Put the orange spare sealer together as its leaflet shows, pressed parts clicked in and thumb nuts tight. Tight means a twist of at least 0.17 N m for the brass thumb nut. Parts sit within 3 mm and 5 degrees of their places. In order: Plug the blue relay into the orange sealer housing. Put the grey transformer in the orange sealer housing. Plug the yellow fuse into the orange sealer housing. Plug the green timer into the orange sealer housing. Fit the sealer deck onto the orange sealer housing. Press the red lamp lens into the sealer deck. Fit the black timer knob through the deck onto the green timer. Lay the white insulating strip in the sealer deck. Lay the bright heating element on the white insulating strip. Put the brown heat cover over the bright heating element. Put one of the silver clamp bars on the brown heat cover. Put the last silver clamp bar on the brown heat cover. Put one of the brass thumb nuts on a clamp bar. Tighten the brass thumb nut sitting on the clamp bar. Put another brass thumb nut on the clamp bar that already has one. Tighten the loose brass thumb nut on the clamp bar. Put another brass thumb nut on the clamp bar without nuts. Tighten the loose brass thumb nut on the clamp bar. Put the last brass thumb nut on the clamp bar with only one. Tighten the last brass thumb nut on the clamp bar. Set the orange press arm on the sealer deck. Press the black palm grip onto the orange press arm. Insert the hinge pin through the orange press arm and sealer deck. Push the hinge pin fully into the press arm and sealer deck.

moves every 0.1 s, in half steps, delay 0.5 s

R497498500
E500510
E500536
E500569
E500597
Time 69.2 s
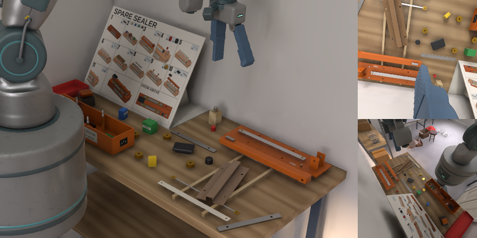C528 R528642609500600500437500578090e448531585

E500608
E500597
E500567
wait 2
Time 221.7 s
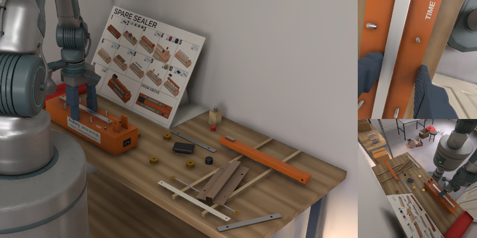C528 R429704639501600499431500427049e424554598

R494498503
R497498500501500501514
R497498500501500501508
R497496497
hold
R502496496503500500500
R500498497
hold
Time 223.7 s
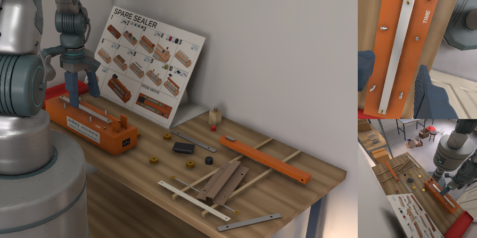C528 R431690638500600500431500428060e424545588

R592496482496514505494
R592498482496514505500
R592498481495514504495
R594496481495514504500
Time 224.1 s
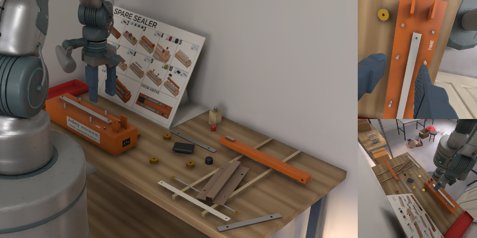C528 R449688636495600497424494435040e435545585

R595496483495514504495
R595500487496512502500
R593506495496512503500
R590518508
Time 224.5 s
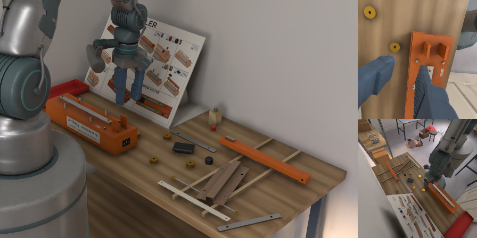C528 R468688632490599495418489443029e447548584

R587528522500504500500
R581534534
R577536538501502498497
R575536539
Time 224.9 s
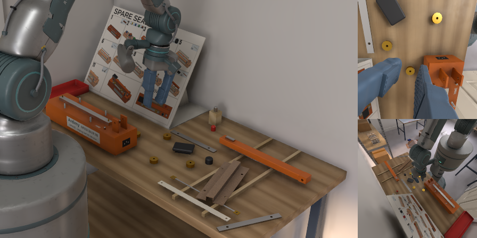C528 R487688630486599493414485451024e458553583

R575538538501500498496
R575538538
R575538538
R568538535
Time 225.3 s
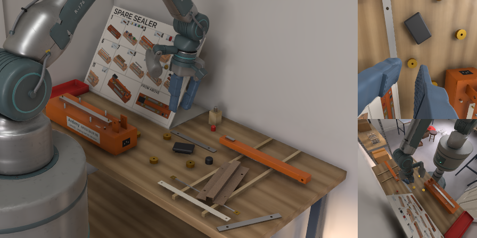C528 R505695637485599493413484453024e469566588

R557540530
R539538521
R523536512
R513526505
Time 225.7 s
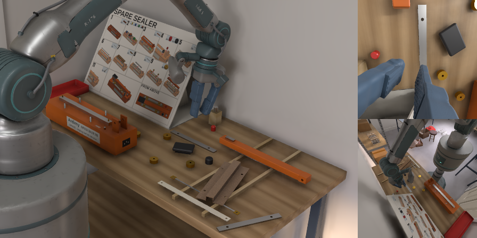C528 R521703645485599492413483453020e478583593

R507518503
R504506502
hold
hold
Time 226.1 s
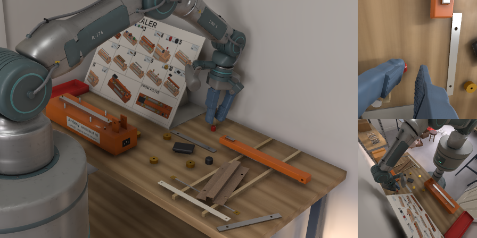C528 R529711650485599492413483453020e482596595

hold
hold
hold
hold
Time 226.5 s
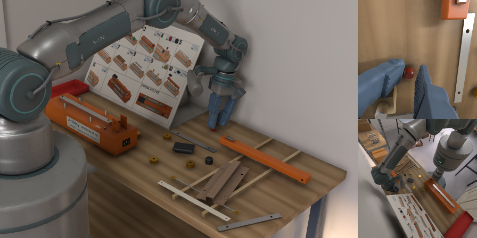C528 R531714650486599493413484453020e484601596

R496498498
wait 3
R499500497
R499504497
R499510497
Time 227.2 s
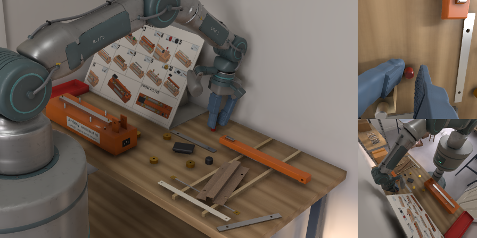C528 R531714651486599493413484453020e483601596

R501512498
R501510498
R502508496
R499506497
R499504497
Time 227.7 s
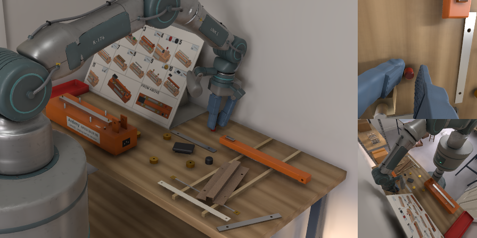C528 R531716651486599493413484453020e484602596

hold
hold
hold
R499496497500500500496
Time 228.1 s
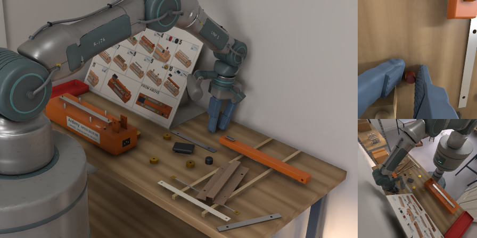C528 R531718651486599493413484453020e484604596

R501496498500500500492
hold
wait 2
R498498499500500500495
hold
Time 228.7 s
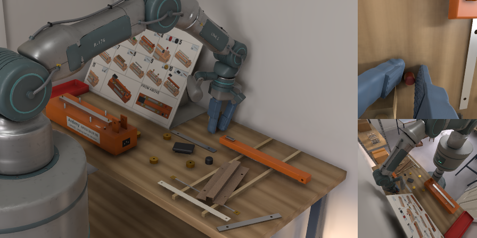C528 R531718651486599493413484453017e484604596

R498498499500500500496
R499498497500500500504
R499498497500500500490
hold
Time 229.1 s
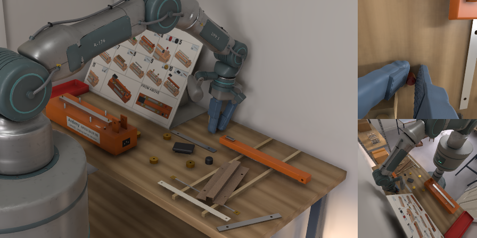C528 R531718651486599493413484453013e484605596

hold
hold
R497490497
R497480497
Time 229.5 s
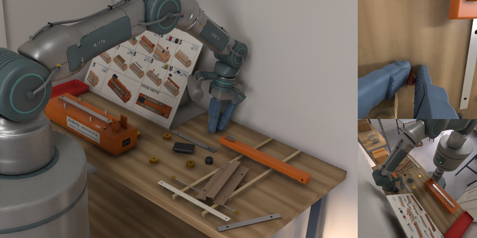C528 R531718651486599492413484453012e484605596

R497466492
R494454484
R489438469
R482426455500498500500
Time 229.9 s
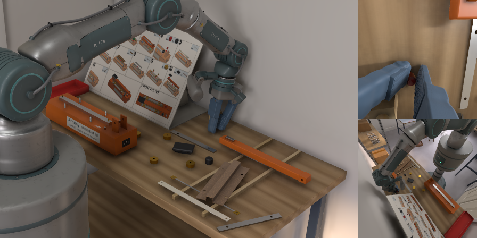C528 R531718651486599492413484453012e484605596

R476426450500488500500
R471436457497478501500
R470456470495470502500
R471474482495464502500
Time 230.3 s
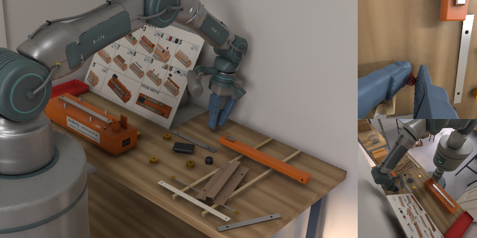C528 R531713650486599493413484453011e483599595

R471484490495462501500
R472486495496460499500
R471488495496460499500
R471488493494462500500
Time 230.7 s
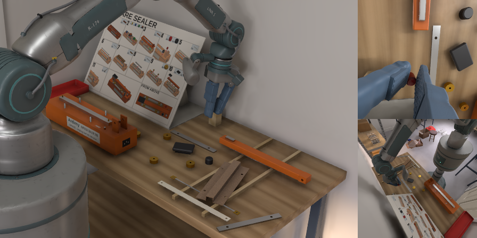C528 R527699641487599492417485447011e480581590

R473486492496462501500
R474488493496462501500
R474488494496462501500
R472488494496462500500
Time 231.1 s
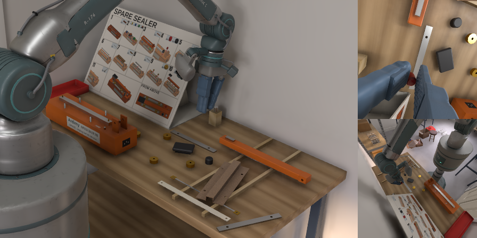C528 R521695639490598486434482427011e475575590

R472488495496462500500
R472488495496462500500
R474486495496462500500
R473488494496460501500
